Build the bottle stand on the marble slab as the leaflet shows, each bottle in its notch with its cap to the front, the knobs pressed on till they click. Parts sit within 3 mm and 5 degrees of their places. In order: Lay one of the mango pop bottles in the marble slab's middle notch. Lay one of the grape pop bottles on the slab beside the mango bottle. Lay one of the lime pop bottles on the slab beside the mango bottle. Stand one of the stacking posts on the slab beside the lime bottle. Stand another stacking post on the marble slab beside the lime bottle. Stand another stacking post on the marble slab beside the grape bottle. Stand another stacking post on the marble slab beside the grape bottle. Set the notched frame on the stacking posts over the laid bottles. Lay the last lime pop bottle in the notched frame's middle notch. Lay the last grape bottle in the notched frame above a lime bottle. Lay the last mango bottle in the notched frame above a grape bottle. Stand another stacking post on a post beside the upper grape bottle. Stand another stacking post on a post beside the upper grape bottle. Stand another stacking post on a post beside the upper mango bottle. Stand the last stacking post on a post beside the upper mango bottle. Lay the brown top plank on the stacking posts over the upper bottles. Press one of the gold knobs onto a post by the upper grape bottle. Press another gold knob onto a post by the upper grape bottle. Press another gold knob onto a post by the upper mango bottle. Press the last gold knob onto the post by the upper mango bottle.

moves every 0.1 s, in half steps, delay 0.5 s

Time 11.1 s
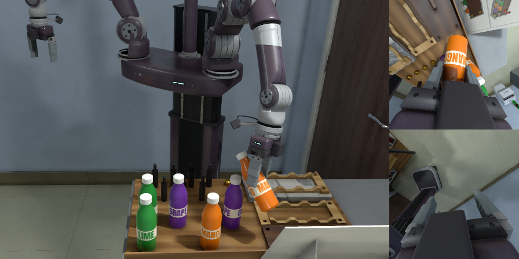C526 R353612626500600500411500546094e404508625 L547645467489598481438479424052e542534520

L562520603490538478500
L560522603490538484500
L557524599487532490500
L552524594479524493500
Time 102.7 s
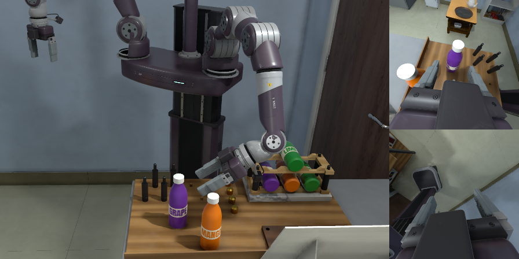C526 R353612626500600500411500546094e404508625 L507653473418557495494500600071e545559509

L489512501
L497502501
hold
L502498501500500500460
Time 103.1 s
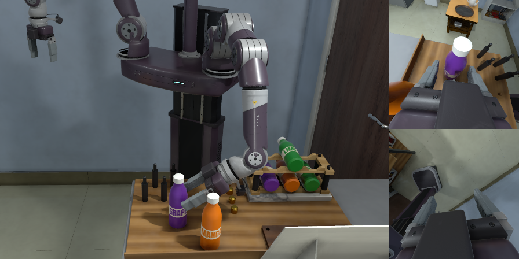C526 R353612626500600500411500546094e404508625 L496665472418557495493499600071e539570506

L501498503500500500460
L501498503500500500460
L501498503500500500490
L501498503500500500490
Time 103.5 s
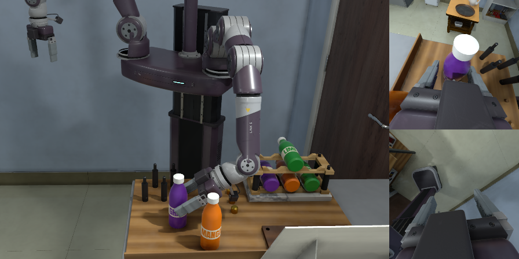C526 R353612626500600500411500546094e404508625 L493669472418557494493500600071e536573506

L499498502500500500490
hold
hold
hold
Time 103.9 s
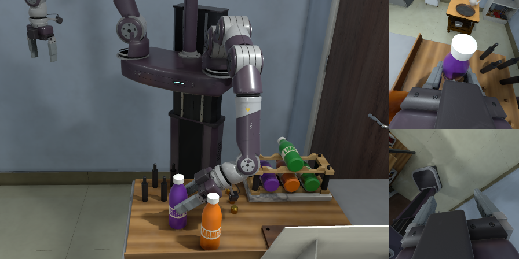C526 R353612626500600500411500546094e404508625 L493669472418557494493500600052e536573506

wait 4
L501498503
hold
hold
L501478503
L501460504
L501462503
L501474503
L502486501
L502494501
hold
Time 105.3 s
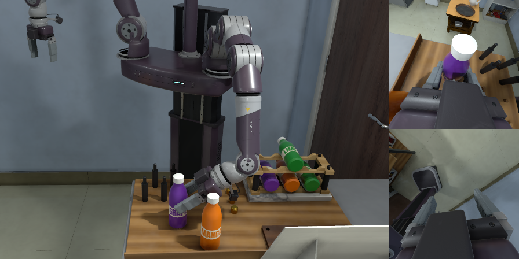C526 R353612626500600500411500546094e404508625 L492668472418558494492500600052e536571506

hold
L503476503489504503500
L508452507476510503500
L527432515460518502500
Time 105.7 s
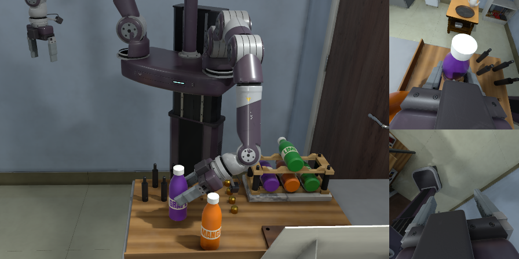C526 R353612626500600500411500546094e404508625 L493662472419558494492500600052e536566507

L548424527446524500500
L575440542440526498500
L595464552440524498500
L602478555443520495500
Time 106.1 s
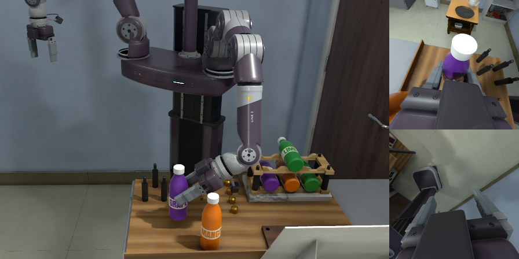C526 R353612626500600500411500546094e404508625 L493660472418557493494503600052e536565507

Re501500498 L605484554445516489500e570486559
L607488554447514483500
L606488556446512477500
L606488556448510471500
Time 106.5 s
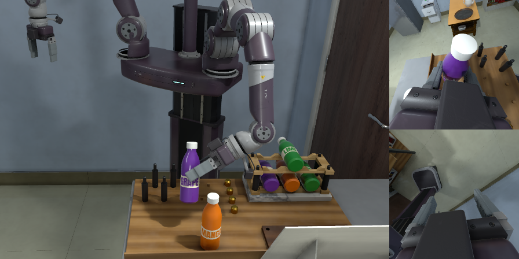C526 R352612626500600500411500546094e404508625 L503646477417553485509540591052e544552514

L608490557452508466500
L608492557456506461500
L609490555459506458500
L611490553463506451500
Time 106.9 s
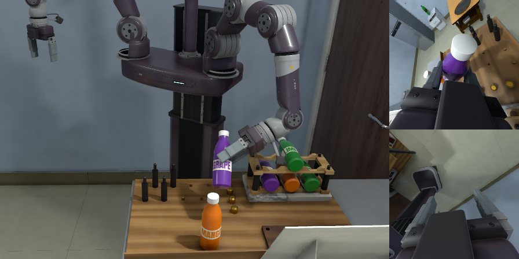C526 R353612626500600500411500546094e404508625 L526642489418550472524573564052e560548527

L611492553469504444500
L612492556476504442500
L612492556484504438500
L609496555492502439500
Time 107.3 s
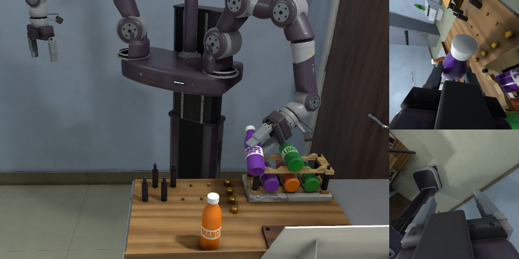C526 R353612626500600500411500546094e404508625 L550640501430556456547583531052e571543543

L602504550498502441500
L577526535501502444500
L548546519505502451500
L522546509505500470500
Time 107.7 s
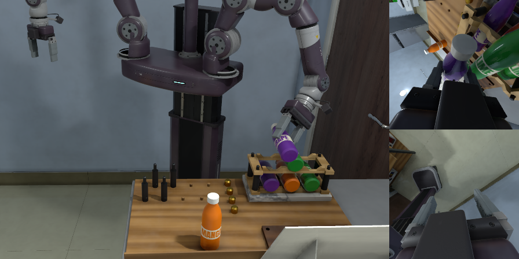C526 R353612626500600500411500546094e404508625 L574638513453567443577563510052e573537559

L505534504502500488500
L499518502
hold
hold
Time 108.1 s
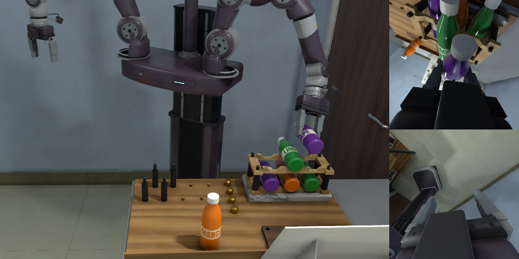C526 R353612627500600500411500546094e404508625 L595641523485579440597523506052e570535567

L500498500
L500500500
L501508498501500498500
L501518498
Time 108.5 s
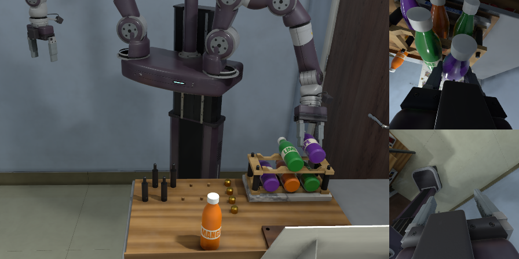C526 R353612626500600500411500546094e404508625 L598649524495581442599510506052e570539567

L501520498501498498500
L498518499
L500514500
L500514500500500500514
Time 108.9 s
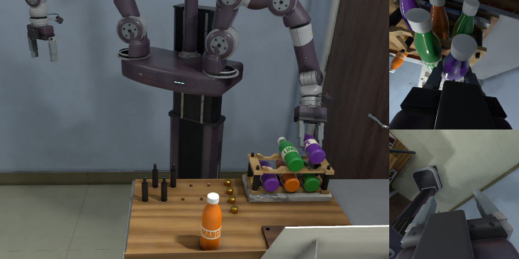C526 R353612626500600500411500546094e404508625 L598649524495581442599510506052e570540567

L500508500500500500504
hold
hold
hold
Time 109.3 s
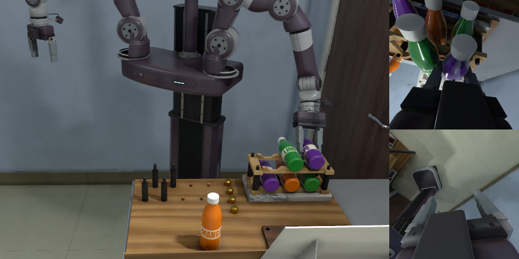C526 R353612626500600500411500546094e404508625 L598654524497582442599509507052e571543566

hold
hold
hold
L498500499
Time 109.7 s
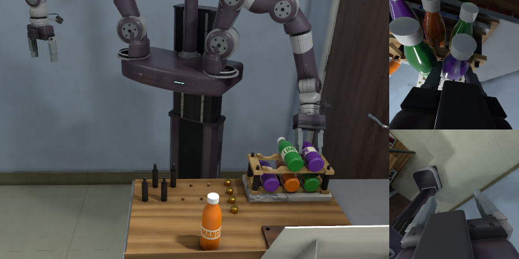C526 R353612626500600500411500546094e404508625 L598656524497582442599509506056e572545566

L499500497
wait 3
L500480500
L498458499498502499500
L489438495496508501500
L479430485493514502500
L460450467491520501500
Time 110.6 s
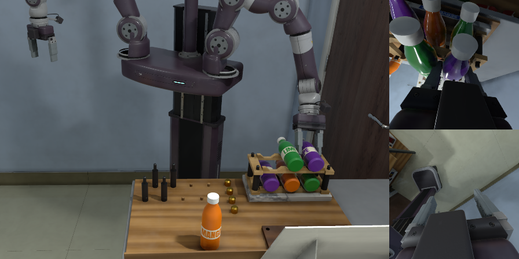C526 R353612626500600500411500546094e404508625 L598656523497582442599509506056e572545566

L441478448489524501500
L430498436489524503500
Re498500499 L423508432489524503500e476520469
L419510431489524503500
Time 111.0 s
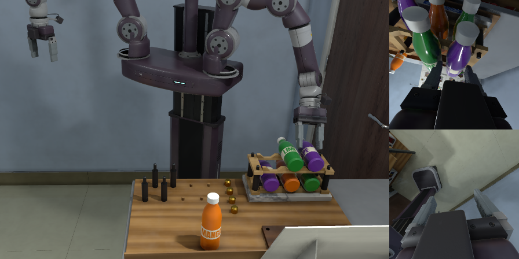C526 R353612626500600500411500546094e404508625 L597647523495581441600509504056e569539567

L420510433487522502516
L420510433487522502500
L420510433487524502500
L420510433487524500500
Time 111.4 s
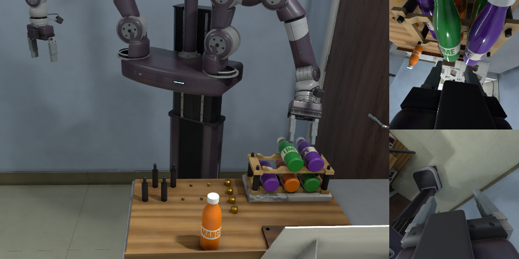C526 R353612626500600500411500546094e404508625 L585641513485576437599509488056e564535563

L420510433489522501500
L420508433489522503500
L420510433487522502500
L422510434487522502500
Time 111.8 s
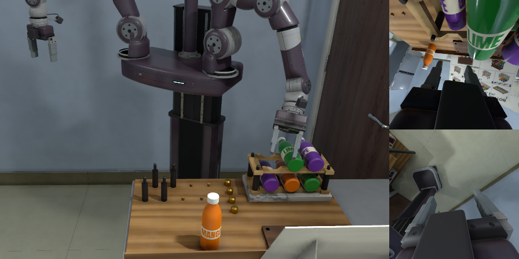C526 R353612626500600500411500546094e404508625 L568644498473571435595508470056e559540555

L423510436489522503500
L430508443489520501500
L440506452489518501500
L456504465491514501500
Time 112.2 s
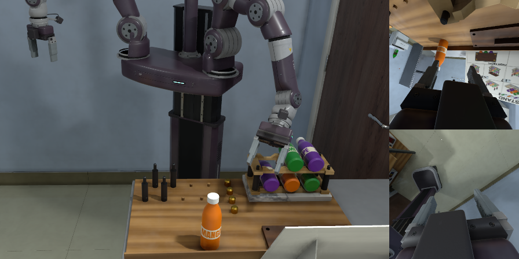C526 R353612626500600500411500546094e404508625 L550646483461565435588506453072e553546546

L473502479496508501500
L487500490497504501500
hold
hold
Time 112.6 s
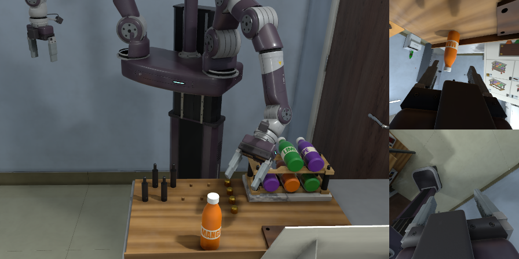C526 R353612626500600500411500546094e404508625 L534649469450560437580503439072e548553536

hold
hold
hold
L502498501
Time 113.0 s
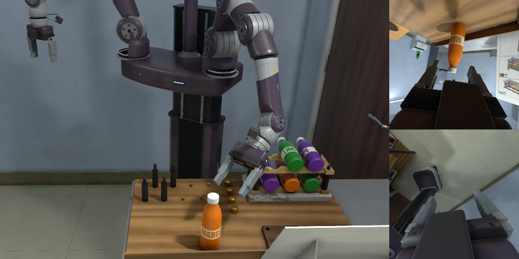C526 R353612626500600500411500546094e404508625 L527649464446558439575501434072e546556532

hold
L501498503
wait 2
L493516489
L482534478
L473548466
L470556461
L470556463
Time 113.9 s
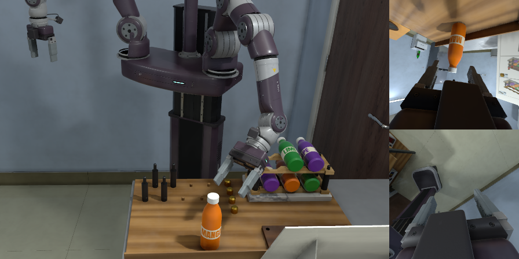C526 R353612626500600500411500546094e404508625 L527649464445557439575501434072e546557532

L470550468
L476538476
L486526483
L494512492
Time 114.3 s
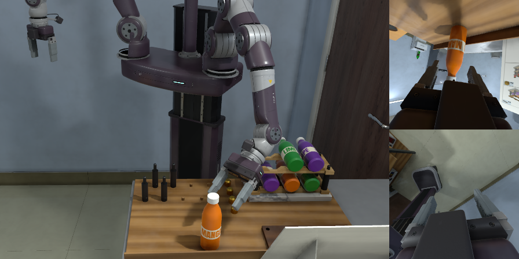C526 R353612626500600500411500546094e404508625 L522658458445557439574501433072e544563528

hold
hold
L501498503500498500460
L501500503500500500460
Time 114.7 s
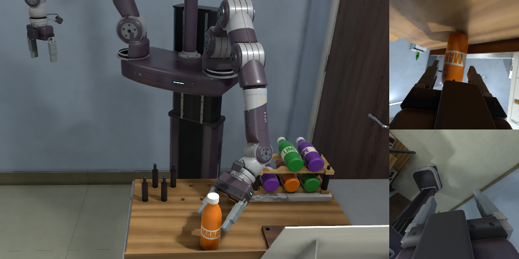C526 R353612626500600500411500546094e404508625 L516668451445557439574501433072e540575522

L500500500500500500460
L500500500500500500490
L500500500500500500490
L502500501500500500490
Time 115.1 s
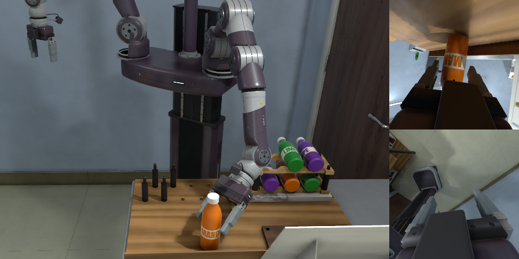C526 R353612626500600500411500546094e404508625 L516669450445557439575501434072e540577522

hold
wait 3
L500480500
L499462502
L500460500
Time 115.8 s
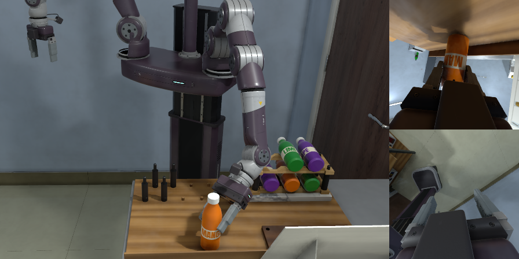C526 R353612626500600500411500546094e404508625 L516669450446557439575500434052e540577522

L501472503
L501484503
hold
hold
L507494511506492508500
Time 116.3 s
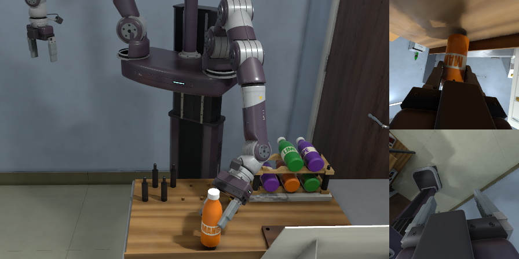C526 R353612626500600500411500546094e404508625 L516665450446558439575500434052e539573522

L516490522516482517500
L525484535526470525500
L531484547534460533500
L534484552537454537500
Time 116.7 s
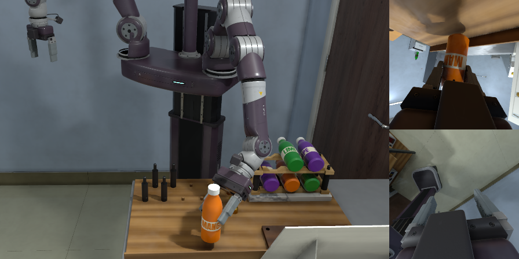C526 R353612626500600500411500546094e404508625 L516662450446558439575501434052e539571523

L535484551536452538500
L535484551536450538500
L536484553536448538500
L536484553534446538500
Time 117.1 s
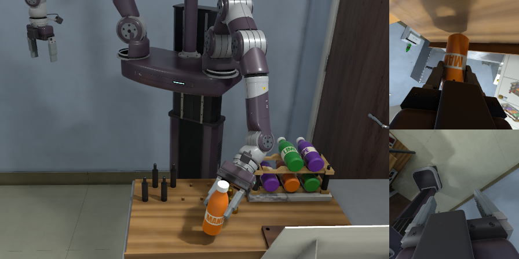C526 R353612626500600500411500546094e404508625 L520660456448559438584521450052e541567525

L536484551532446537500
L536484551530444537500
L536484553530444539500
L536484553528444538500
